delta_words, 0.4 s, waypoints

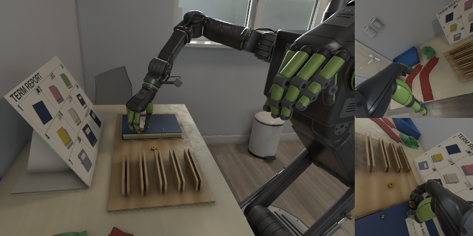R -103 415 785, 0 100 0, -59 0 -81, 28, tips 15 25 124, 24 68 126, 7 68 126, -10 40 66, -22 39 59. L 197 124 347, 0 100 0, 92 0 39, 96, tips 15 12 123, 21 -106 124, 4 -106 125, -13 -107 122, -28 -104 102. Base. Camera 466, 3 43 90, 100 -6 0

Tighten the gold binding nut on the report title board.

R down 1 ccw 4 close 28t499508500i500489500m500489500r500500500l500500499 L away 1 tipaway 0 B500500500
